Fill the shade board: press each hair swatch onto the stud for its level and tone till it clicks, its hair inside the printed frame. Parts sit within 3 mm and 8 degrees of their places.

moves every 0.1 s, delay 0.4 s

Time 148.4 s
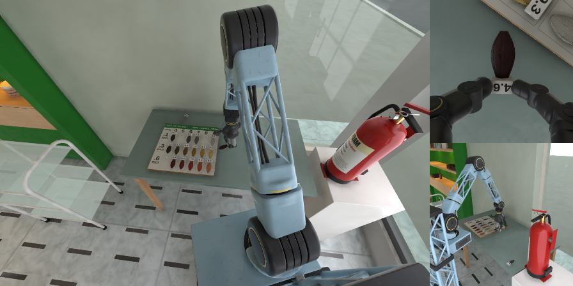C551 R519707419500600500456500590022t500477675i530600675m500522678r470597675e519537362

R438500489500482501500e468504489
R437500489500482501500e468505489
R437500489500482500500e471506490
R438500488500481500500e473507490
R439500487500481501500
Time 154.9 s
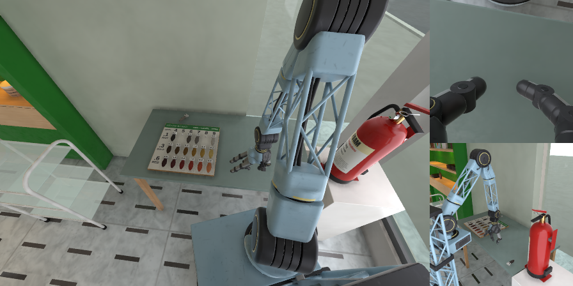C551 R559706375500600500400500500037t500469675i530624657m500530678r470624657e557523349

R565503481e539504486
R561504482500499499500e539505485
R554504484500498500500
R547503486
R536502488
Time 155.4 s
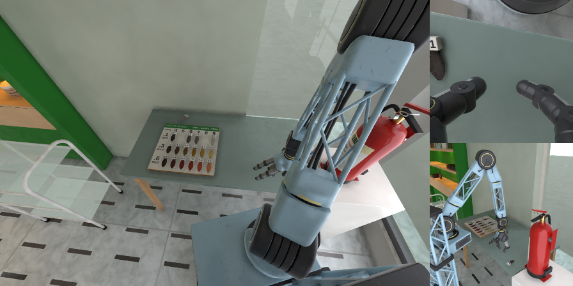C551 R592706365500600500400500497037t500469675i530624657m500530678r470624657e578524343

R521501493500500499500
R508501497
R502500499
hold
hold
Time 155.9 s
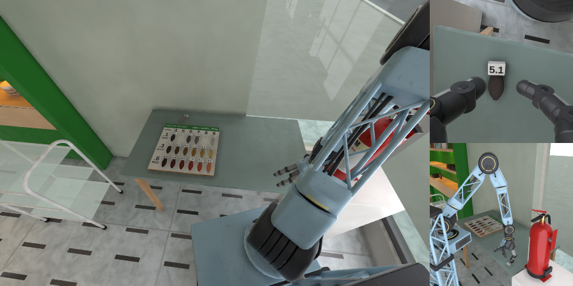C551 R616708357499600500400499495037t500469675i530624657m500530678r470624657e597527334

hold
R499505500
R499510500
R499516501
R499518500
R499518499
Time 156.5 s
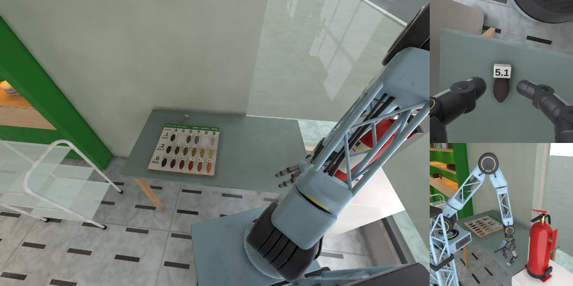C551 R617708357500600500400500495037t500469675i530624657m500530678r470624657e599527333

R499516500m500499500
R499512500t500504500m500495500
R500508500
R500503499t500504501m500495500
Rt500503501m500495500
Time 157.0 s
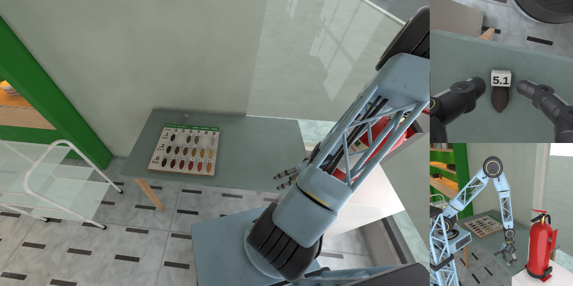C551 R617716357500600500400500495037t500469675i530624657m500530678r470624657e602533338

Rt500504500
Rt500505500m500495500
Rt500503499m500496499
Rt500507498i500495504m500488496r500496504
Rt500512495i500493506m500480492r500493506
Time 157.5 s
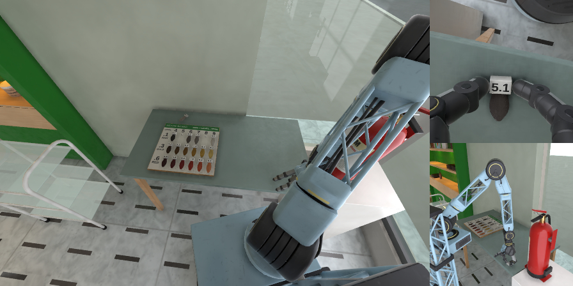C551 R617720357500600500400500495028t500473676i530624657m500524678r470624657e604536341

R500496500t500514495i500492506m500478491r500493506
R500491500t500515495i500492506m500478491r500492506
R498483502500501500500i500492506r500492506
R493478504500504500500t500514495i500492505r500492506
R481476511500511500500i500492505r500492505
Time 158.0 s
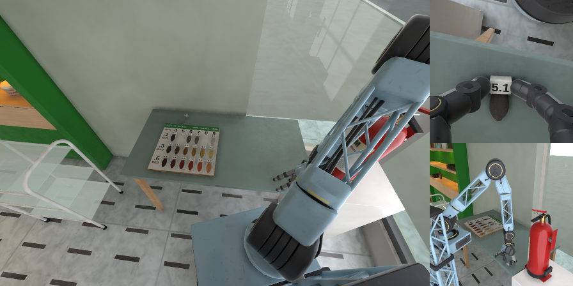C551 R617720357500600500400500495023t500475676i530621660m500521678r470621660e604536341

R468479517499517500500i500492505r500492505
R459486523499522500500i500492505r500492505
R455492525500524500500i500492504r500492504e462493515
R453496524500525500500i500493504e467496514
R453498524500525500500i500494503r500496502e468498515
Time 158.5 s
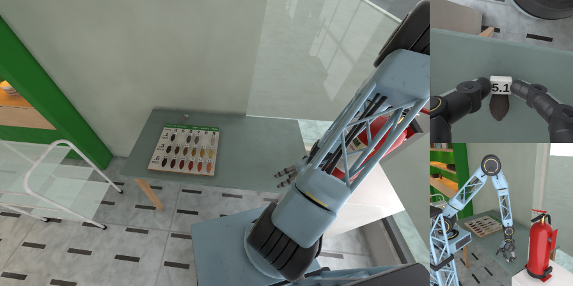C551 R613711359500600501400500502022t500476675i530608669m500521678r470609669e597529337

R452499525500526501500r500495502e468500515
R453500525500525501500e469501514
R455499525500525500500e469502512
R455499525500525500500e466502512
R454500525500525501500e461503512
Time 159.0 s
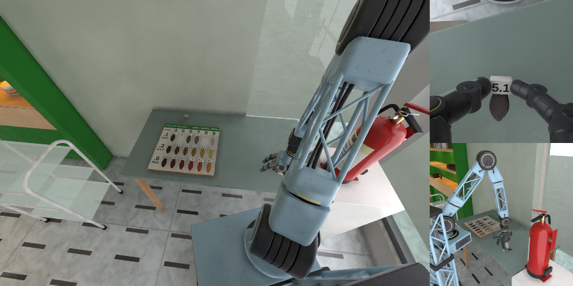C551 R590706371501600500410501544022t500476675i530597675m500521678r470599675e576525345

R454500525501525501500e458504512
R454500525501525500500e456504510
R454500523500524500500
R454501524500524501500
R453501526500525501500
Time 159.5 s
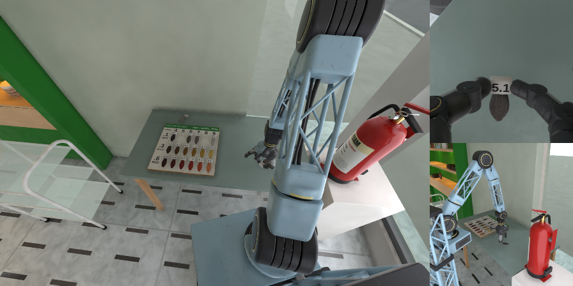C551 R566706384500600499439501580022t500476675i530595676m500521678r470594676e557526352

R453501527501525500500
R451501527501525500500
R450500526500526500500
R450500527500527500500
R448501528501528500500
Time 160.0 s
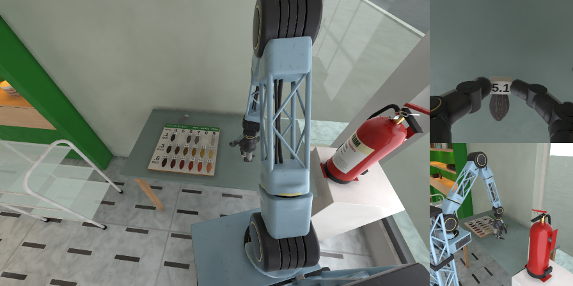C551 R542707397499600500481500598022t500476675i530595676m500521678r470594676e534529357

R446501528501529500500
R444499530500530500500
R442498532500531500500
R442499533501532500500
R443500532501532500500
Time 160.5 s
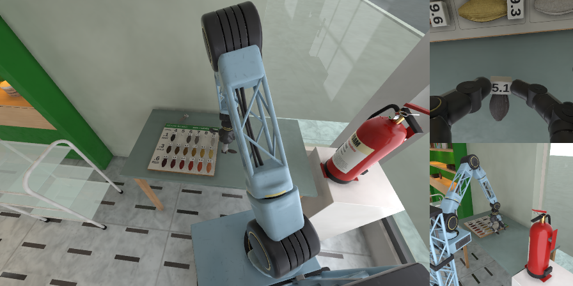C551 R515707411500600500530500595022t500476675i530595676m500521678r470594676e507536356

R443500532501532500500
R442501532501532500500e456537493
R441502531501532501500e459540494
R441504531501531501500e465541497
R445507530501530500500
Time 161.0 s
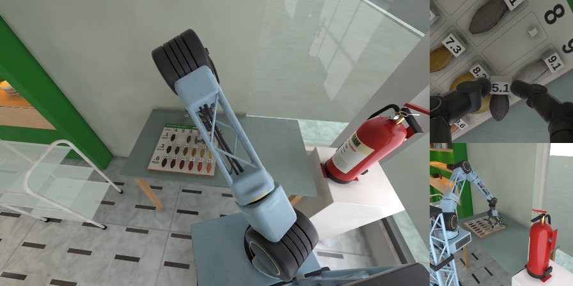C551 R485706428500600499577500564022t500476675i530595676m500521678r470594676e480550353

R451509527501527500500
R464510519501520501500
R478507512501513501500
R492505506501506501500
hold
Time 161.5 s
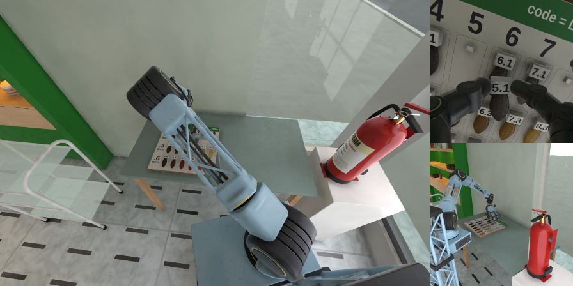C551 R455708444500600500599500512022t500476675i530595676m500521678r470594676e460571351

hold
hold
hold
R501502500500501500500
R501504500
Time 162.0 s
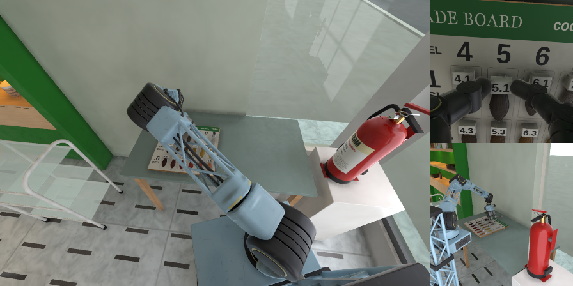C551 R444711450500600500600500490022t500476675i530595676m500521678r470594676e456581352

R501507500
R500508500
R500508500
R500507500
R500507500
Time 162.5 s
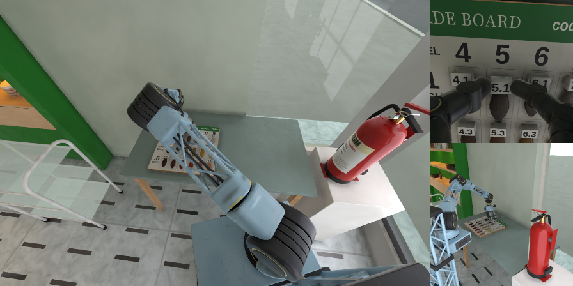C551 R444712450500600500599500489022t500476675i530595676m500521678r470594676e456581352

R500506500
hold
hold
R501503500t500507498m500488496
R500501500t500499500m500499500
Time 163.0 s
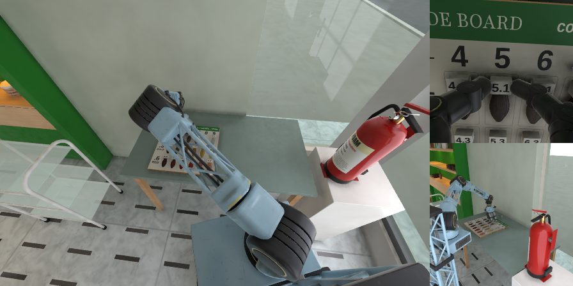C551 R444716450500600500599500489022t500476675i530595676m500521678r470595676e456584354

Rm500501500
hold
Rt500499500m500501500
R501501500
R501500500t500497500m500502500
R500497500
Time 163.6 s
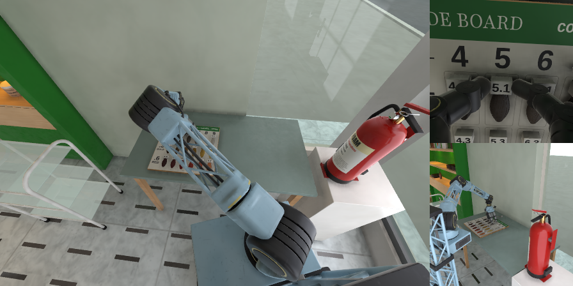C551 R444716450500600500599500489025t500474675i530595676m500523678r470595676e455584354

R500493500m500502500
R501487501t500500499i500502499r500502499
R501482504501502500500t500499500i500515492m500503500r500515492
R500480514503505500500t500496500i500517491m500505500r500517491
R499481524506507499500i500516490r500516490
R499487533509510498500t500496501i500514490r500515490
R498493538511512497500i500512491r500512491
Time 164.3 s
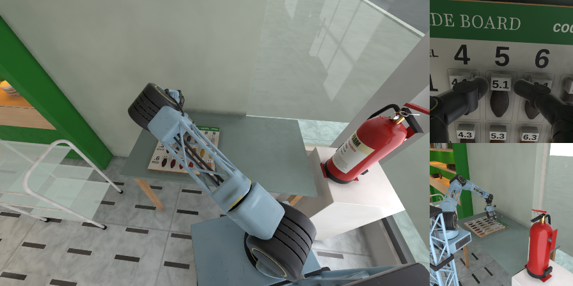C551 R444712451500600500599500489030t500472675i530596676m500525678r470596676e456582353

R498498540512512497500i500509493r500509493e489528501
R498501541513512496500i500504496e489532501
R498502542513513495500r500505496e492536504
R497502543513513495500r500502498e495541508
R497505542512512495500r500501499
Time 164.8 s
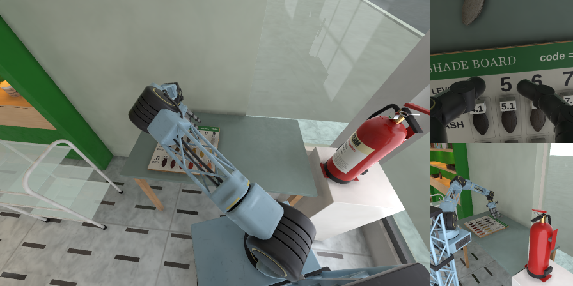C551 R444705466504599513596499473039t500468676i530622660m500530678r470621660e455584353

R497508538511511495500
R499508529508508497500
R499507519506505498500
R500504509
R500503503
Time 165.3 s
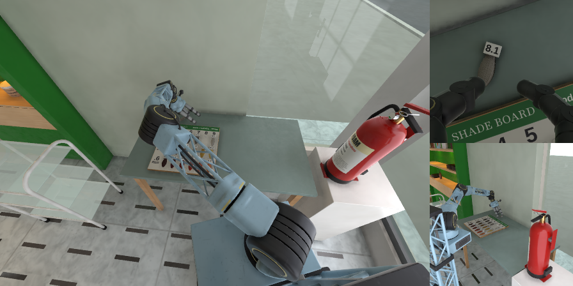C551 R443706488518593531587499452040t500467676i530624657m500530678r470624657e453605358

R500501501501500500500
hold
hold
hold
R503502504
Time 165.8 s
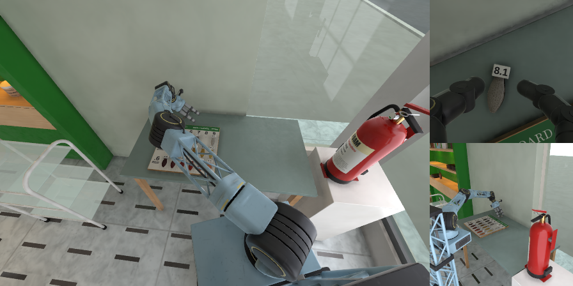C551 R443709495523591535584500446040t500467676i530624657m500530678r470625657e456616363

R506505508
R507511509
R506514508
R503517506
R502517505
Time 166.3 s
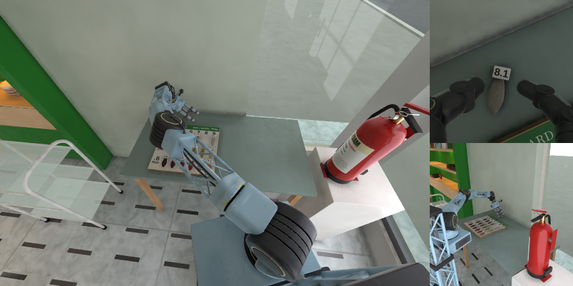C551 R443709496523590536584500446040t500467676i530624657m500530678r470625657e456617363

R502515503
R500511501t500502500m500498500
R499506500t500505500m500495500
R500503499t500505500
Rt500505500m500495500
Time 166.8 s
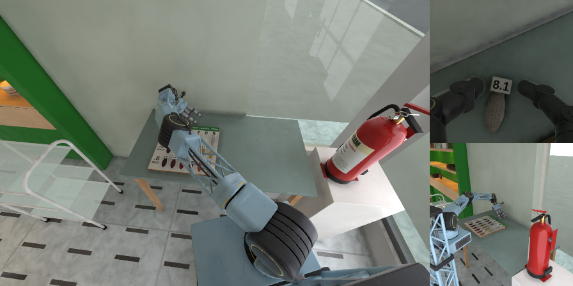C551 R445717499524590535584500445040t500467676i530624657m500530678r470625657e461624368

Rt500505500m500495500
Rt500505500m500495500
Rt500505500m500495500
Rt500503499m500496499
Rt500508497i500495504m500488495r500496503
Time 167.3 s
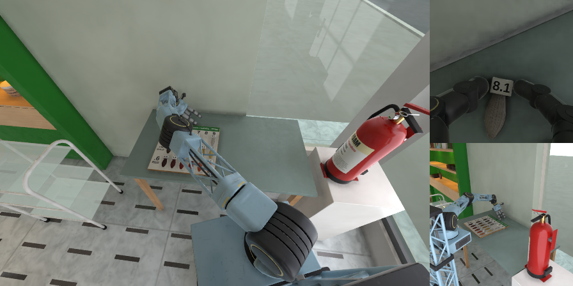C551 R445720500523590536584500446029t500472676i530624657m500525678r470625657e462626368

Rt500513495i500493506m500480492r500493506
R501497500t500514494i500492506m500479491r500493506
R501491499t500515495i500492506m500479492r500492506
R502482497t500510497i500492506m500485495r500492506
R504476495500498500500t500506498i500492505m500491497r500492506
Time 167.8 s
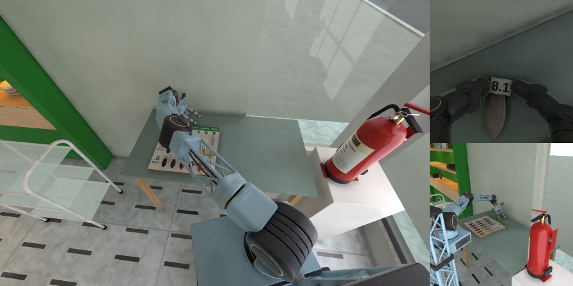C551 R445720500523590536584500446023t500475676i530622659m500521678r470622659e462626368

R510476488500496500500t500507498i500492505m500489497r500492505
R516480482500494500500t500506498i500492505m500490497r500492505e479461475
R518483476500493500500t500508498i500492505m500488496r500494504e479461473
R520488472499492500500t500509497i500492504m500485495r500493504e484460474
R523493468499491499500t500511497i500492504m500483494r500496502e490455476
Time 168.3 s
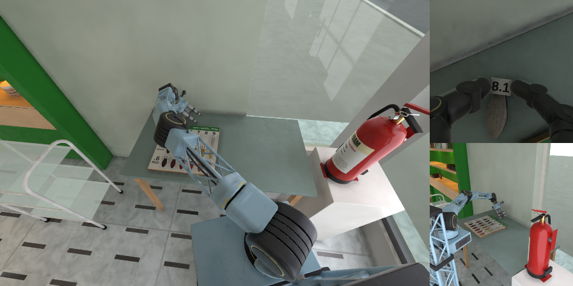C551 R446712498522590536585500447023t500475676i530609668m500522678r470611668e459620366

R525496464500490499500t500512496i500494503m500481493r500498501e495453479
R527498461500489500500t500513496m500479492r500498501
R529500458499488500500t500514495m500478491
R531500456499488499500
R532501455499488499500
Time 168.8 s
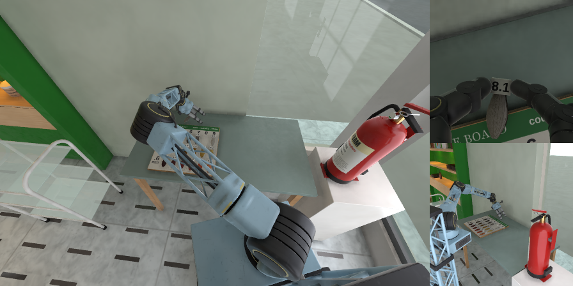C551 R457706484516591539592501461022t500476676i530597675m500521678r470600674e450597353

R530502456499489500500
R528503463499490500500
R525504468499490500500e543464512
R523506471499491500500
R521508475499493500500
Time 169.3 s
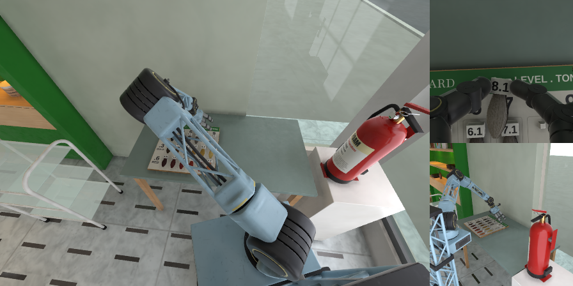C551 R472706462507590543598500482022t500476676i530595676m500521678r470599675e459568347

R517508481499494500500
R508507489
R502505496
Rt500512496i500499500m500482493r500499500
R500501500t500508497m500489496
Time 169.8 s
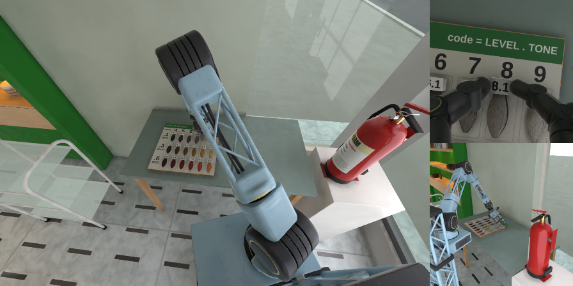C551 R484709446501590543600500498022t500476676i530595676m500521678r470599675e483549355

Rt500506498m500491497r500498500
Rr500497501
Rr500497501
R500502500499501500500
R500504500500503500500
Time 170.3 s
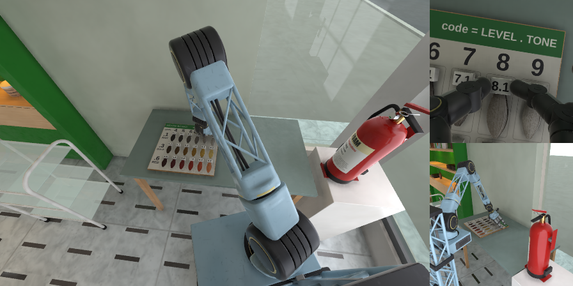C551 R485711444500590543600500500022t500475676i530594676m500521678r470598675e491547358

R499506500500503500500
R501507500500502500500
R501508500
R500509500
R500508500
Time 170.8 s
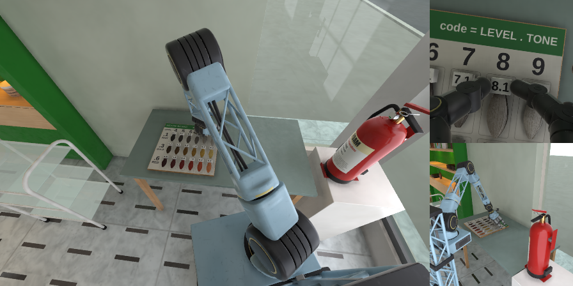C551 R485712444501591542600500497023t500475676i530594676m500521678r470595676e489548358

R500506500t500507498i500501500m500489497
Rt500509498m500487496
Rt500510497m500485495
Rt500511496m500483493
Rt500513496m500480493
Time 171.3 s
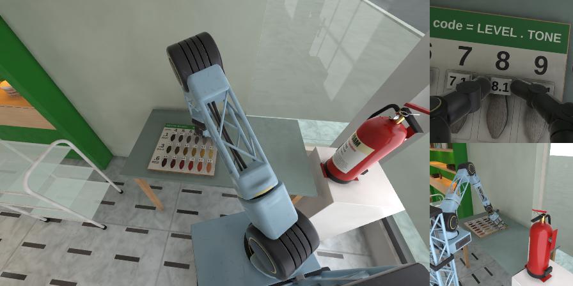C551 R485715444502591542600500496023t500475676i530594676m500521678r470596675e488551360

Rt500510497m500484494r500499501
R500502500t500503499m500495498r500499500
R500501500t500499500m500501500r500499500
hold
Rt500499500
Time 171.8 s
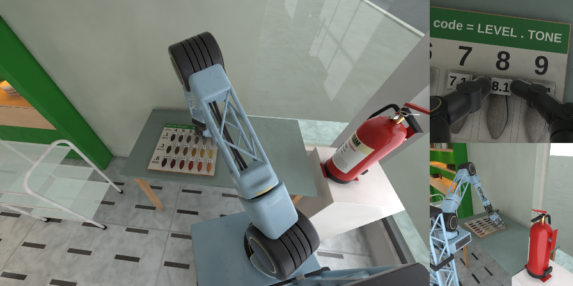C551 R485715444501591542600500496022t500476675i530595676m500521678r470596675e489551361

Rt500498500m500501500
Rt500497500m500502500
R500500500t500496501m500502500
R500497500m500502500
R499491500t500497501m500502500
R499480500t500499500m500501500
R499471501499500500500i500512494m500502500r500511495
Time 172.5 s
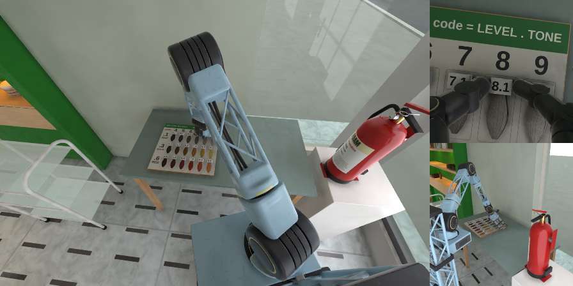C551 R485715444501591542600500497027t500473675i530595676m500524678r470597675e489551360

R496466502497500500500t500496500i500519489m500506500r500519490
R492465502495500500500t500492500i500519488m500509500r500516490e468493468
R487463503493500500500t500489500i500516489m500511500r500515489e469496469
R485460504491500500500t500488500i500511491m500511500r500511491e472499472
R484458504490500500500t500488500i500508494m500511500r500509493e478500477
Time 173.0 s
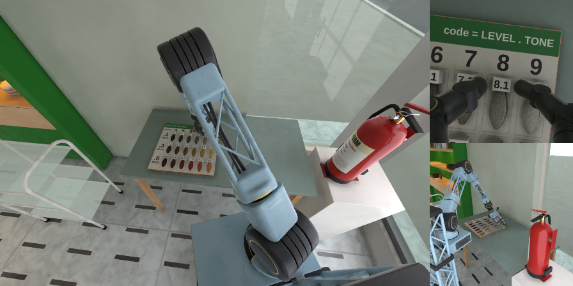C551 R485706444501591541600500497033t500471676i530601673m500527678r470602672e485547354

R483458504489500499500t500488500i500505496m500511500e487499484
R484457505489500499500t500488500m500512500e493499491
R484457506489500500500t500488500m500512500r500501499e497499496
R483459505489500500500t500488500m500512500
R484463504489500500500t500488500i500501499m500511500
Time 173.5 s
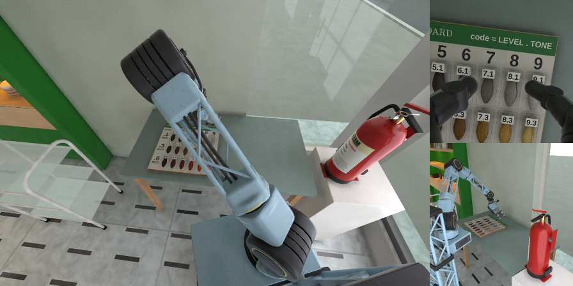C551 R478686446500596528600501497063t500456676i530623658m500542678r470623658e472544340

R484472503490500501500t500488500m500511500
R486483503490500501500t500487500m500511500
R489492503492500500500t500487500m500511500
R492498502495500500500i500502498m500511500
R496499501t500492500m500510500
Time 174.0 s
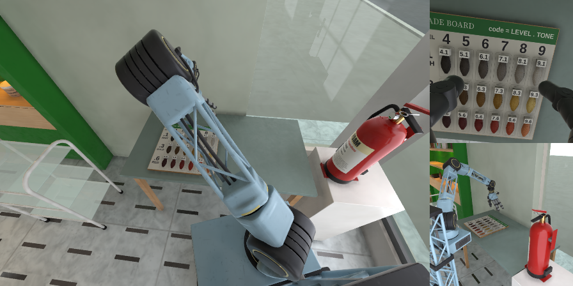C551 R469665447501600510600500496098t500439676i530624658m500560678r470625657e470544337

R499499500499500501500t500492500
hold
hold
Rt500499500
R501500500
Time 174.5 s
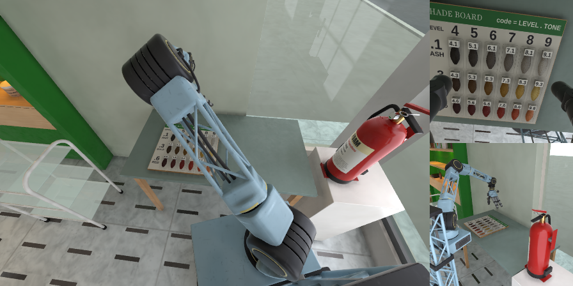C551 R464662448500600501600500496130t500424676i530623659m500577679r470625657e471547341

hold
hold
hold
hold
hold
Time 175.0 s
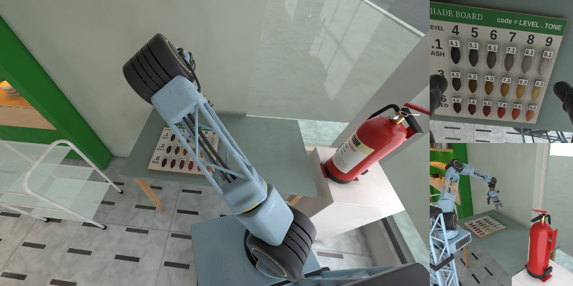C551 R464662448500600500600500496136t500419676i530623659m500579678r470625657e471547342

hold
hold
hold
hold
hold
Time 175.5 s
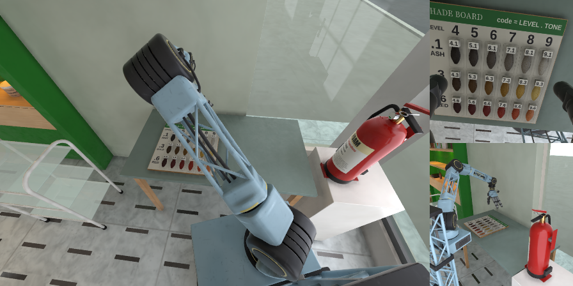C551 R464662448500600500600500496136t500419676i530623659m500579678r470625657e471547342

hold
hold
hold
hold
hold
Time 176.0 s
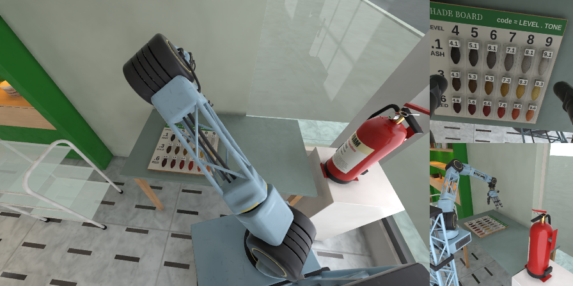C551 R464662448500600500600500496136t500419676i530623659m500579678r470625657e471547342

done
